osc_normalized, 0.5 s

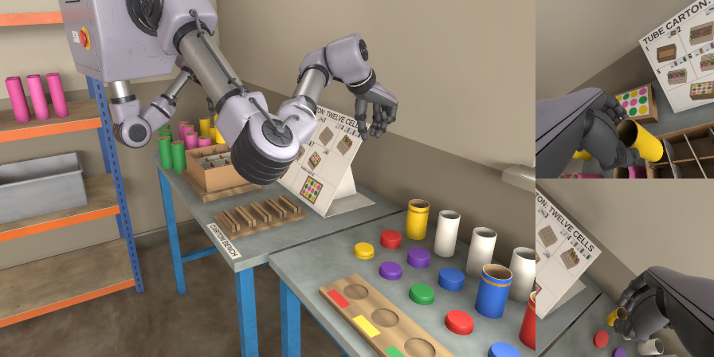R 438 -381 1074, 1 1 -100, 100 -1 1, 21, tips 15 29 124, 22 65 125, 5 65 125, -11 40 66, -27 37 60. L 402 272 1019, 0 2 -100, -99 -14 0, 44, tips 15 -17 124, 23 -76 125, 5 -75 125, -12 -42 56, -28 -40 51. Base. Camera -318 -987 1374, 54 74 -40, 80 -60 -4

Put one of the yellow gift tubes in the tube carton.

[0.000, 0.000, 0.000, 0.000, 0.000, 0.000, 0.57, 0.000, 0.000, 0.000, 0.000, 0.000, 0.000, 0.000, 0.000, 0.000, 0.000, 0.000, 0.000, 0.000, 0.000, 0.000, 0.041, 0.028, -0.219, 0.000, 0.000, 0.000, 0.40, 0.000, 0.000, 0.000, 0.000, 0.000, 0.000, 0.000, 0.000, 0.000, 0.000, 0.000, 0.000, 0.000, 0.000, 0.000, 0.000, 0.000, 0.000]
